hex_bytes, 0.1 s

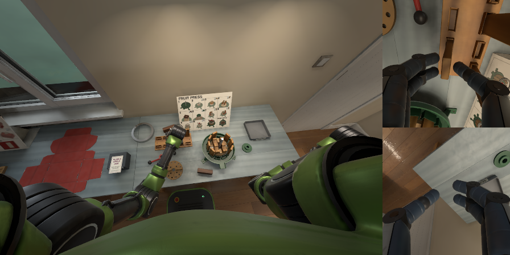R 648 637 211, 7 98 16, -93 0 38, 19, tips 0 -19 145, 12 18 147, -12 17 147. L -82 832 399, 0 100 -1, -14 1 99, 20, tips 0 19 146, 12 -18 146, -12 -18 146. Base. Head -6 59. Camera 950, 0 86 51, 100 0 0

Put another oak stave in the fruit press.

800800800800800800D918008008008008008008008008007FB7FF804800800800EA1800800800800800800800800800800800800800800
